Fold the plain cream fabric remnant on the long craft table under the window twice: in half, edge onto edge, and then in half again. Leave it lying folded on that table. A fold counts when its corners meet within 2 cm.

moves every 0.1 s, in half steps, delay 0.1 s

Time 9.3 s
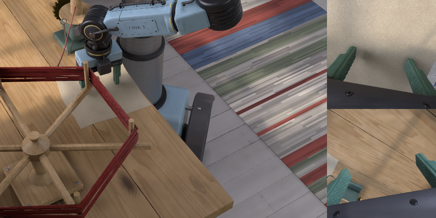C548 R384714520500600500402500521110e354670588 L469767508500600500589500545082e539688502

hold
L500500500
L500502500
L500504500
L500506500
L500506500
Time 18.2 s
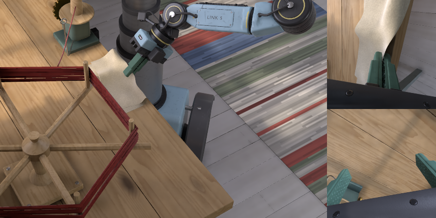C548 R384714520500600500402500521110e354670588 L486766519440574471567567533002e587701514

hold
hold
L501500499500494500500
L503498497500486500500
L501498499500482500500
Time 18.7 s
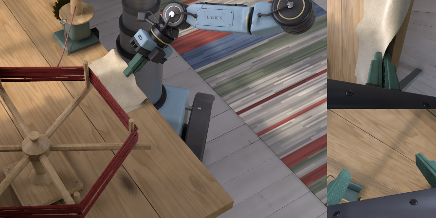C548 R384713520500600500402500521110e354670588 L486766519440574470566567534002e586702514

L500500497500482500500
L500500497500482500500
L501500499500484500500
L501500499500490500500
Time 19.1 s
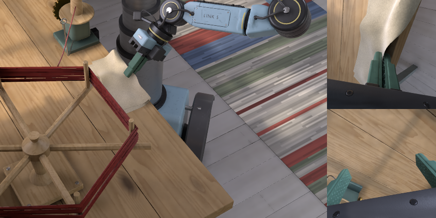C548 R384713520500600500402500521110e354670588 L486765519445574462561567542002e585706515

hold
hold
L500500500500508500500
L501500501500516500500
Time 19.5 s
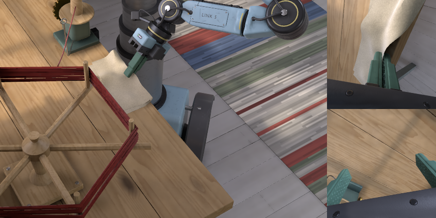C548 R384713520500600500402500521110e354670588 L486765518446574460559567545002e584707515

L503502500500518500500
L501502501500520500500
L501500501500520500500
L504500502500518500514
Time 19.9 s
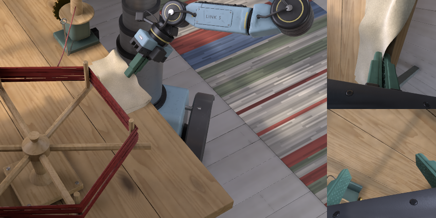C548 R384713520500600500402500521110e354670588 L487766519442574467565567537002e587703515

hold
L504498502500504500515
L505494503e503490497
L508490503500500500505
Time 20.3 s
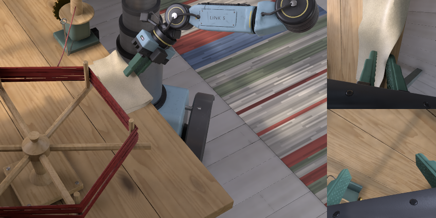C548 R384714520500600500402500521110e354670588 L487765519439574472568567531017e589701515

L514482506
L519474510500500500508
L525464513
L525460513503494500540
